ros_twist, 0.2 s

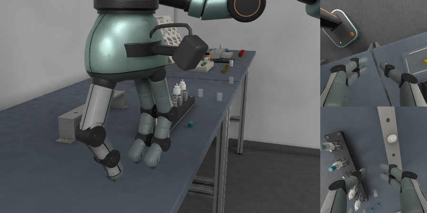R 513 -285 983, 0 0 -100, 89 -46 0, 29, tips 0 -24 146, 12 23 146, -12 23 146. L 421 333 1013, 0 0 -100, 60 80 0, 26, tips 0 22 146, 12 -21 146, -12 -21 147. Base. Camera 374 656 1164, 5 -96 -28, -100 -5 0

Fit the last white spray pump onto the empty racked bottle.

right_twist: {linear: {x: 0.184, y: 0.084, z: -0.011}, angular: {x: 0.00, y: 0.03, z: 1.84}}
right_gripper: {position: 0.030}
right_thumb: {thumb_x: 0.000, thumb_y: 0.000, thumb_z: 0.000}
right_index: {index_x: 0.000, index_y: 0.000, index_z: 0.000}
right_middle: {middle_x: 0.000, middle_y: 0.000, middle_z: 0.000}
left_twist: {linear: {x: 0.000, y: 0.000, z: 0.000}, angular: {x: 0.00, y: 0.00, z: 0.00}}
left_gripper: {position: 0.026}
left_thumb: {thumb_x: 0.000, thumb_y: 0.000, thumb_z: 0.000}
left_index: {index_x: 0.000, index_y: 0.000, index_z: 0.000}
left_middle: {middle_x: 0.000, middle_y: 0.000, middle_z: 0.000}
cmd_vel: {linear: {x: 0.000, y: 0.000}, angular: {z: 0.00}}
